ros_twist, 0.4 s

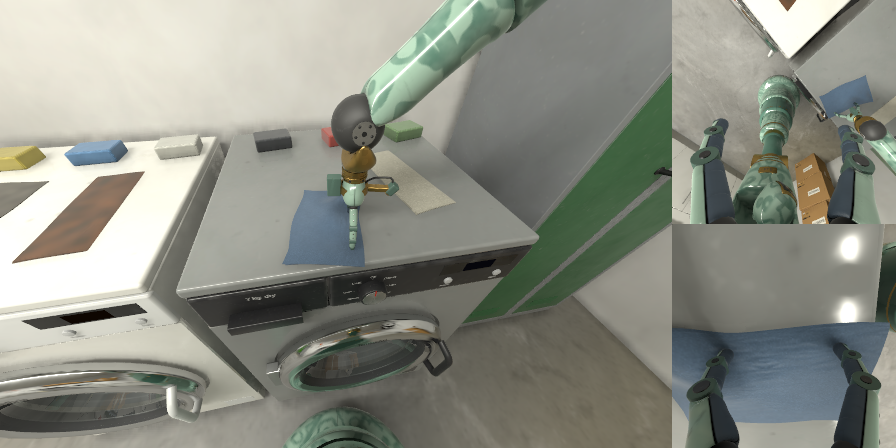R 219 -322 11, 0 1 -100, -56 83 1, 80, tips 0 -46 96, 0 44 97. L 357 -36 407, 0 0 -100, 0 -100 0, 83, tips 0 50 96, 0 -49 97. Head -55 43. Camera 78 -70 284, 41 -60 -68, -82 -57 0

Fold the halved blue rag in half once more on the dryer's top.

right_twist: {linear: {x: -0.029, y: 0.008, z: 0.000}, angular: {x: -0.01, y: 0.00, z: 0.47}}
right_gripper: {position: 0.076}
right_thumb: {thumb_x: 0.000, thumb_y: 0.006, thumb_z: 0.003}
right_index: {index_x: 0.000, index_y: 0.000, index_z: 0.000}
left_twist: {linear: {x: 0.000, y: 0.000, z: 0.000}, angular: {x: 0.00, y: 0.00, z: 0.00}}
left_gripper: {position: 0.083}
left_thumb: {thumb_x: 0.000, thumb_y: 0.000, thumb_z: 0.000}
left_index: {index_x: 0.000, index_y: 0.000, index_z: 0.000}
head: {pan: 0.00, tilt: 0.00}
